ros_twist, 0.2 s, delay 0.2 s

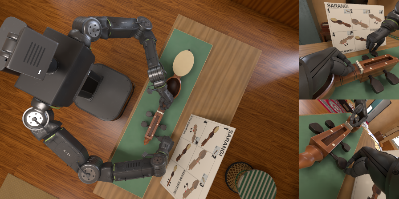R 600 -87 52, 5 1 -100, -2 100 1, 0, tips 12 30 104, 13 48 105, 6 37 62, -8 34 55, -18 33 50. L 515 65 88, 3 -65 -76, -100 -3 -2, 0, tips 16 -36 103, 15 -44 104, 6 -38 53, -8 -36 47, -18 -35 43. Base. Camera 484 0 1095, -5 7 -100, 90 44 -1

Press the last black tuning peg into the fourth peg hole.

right_twist: {linear: {x: -0.033, y: -0.001, z: -0.001}, angular: {x: 0.04, y: 0.00, z: -0.01}}
right_gripper: {position: 0.000}
right_thumb: {thumb_x: 0.000, thumb_y: 0.011, thumb_z: -0.003}
right_index: {index_x: 0.000, index_y: -0.011, index_z: -0.005}
right_middle: {middle_x: 0.002, middle_y: 0.000, middle_z: -0.006}
right_ring: {ring_x: 0.000, ring_y: 0.000, ring_z: -0.009}
right_little: {little_x: 0.002, little_y: 0.000, little_z: -0.005}
left_twist: {linear: {x: 0.002, y: 0.001, z: -0.001}, angular: {x: 0.00, y: 0.00, z: 0.00}}
left_gripper: {position: 0.000}
left_thumb: {thumb_x: 0.000, thumb_y: 0.000, thumb_z: 0.000}
left_index: {index_x: 0.000, index_y: 0.000, index_z: 0.000}
left_middle: {middle_x: 0.000, middle_y: 0.000, middle_z: 0.000}
left_ring: {ring_x: 0.000, ring_y: 0.000, ring_z: 0.000}
left_little: {little_x: 0.000, little_y: 0.000, little_z: 0.000}
cmd_vel: {linear: {x: 0.000, y: 0.000}, angular: {z: 0.00}}
